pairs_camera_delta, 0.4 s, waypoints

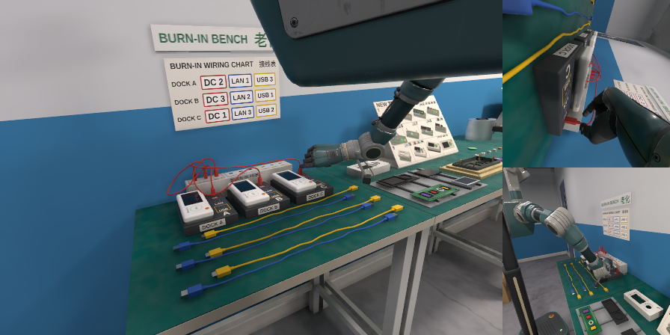R 200 -6 852, -47 20 86, -87 7 -49, 4, tips 12 35 123, 15 63 126, 7 44 63, -10 43 57, -22 42 51. Base. Camera 345, -7 -95 -31

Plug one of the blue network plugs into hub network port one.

position x=+16 y=-38 z=-68 rotation rx=-14.3 ry=-19.7 rz=-5.3 grip=+7 thumb thumb_x=+3 thumb_y=-6 thumb_z=+1 index index_x=+0 index_y=+2 index_z=-1 middle middle_x=+0 middle_y=-1 middle_z=+8 ring ring_x=+0 ring_y=-2 ring_z=+7 little little_x=+1 little_y=-2 little_z=+6 | base forward=+0 left=+0 turn_left=+0.0
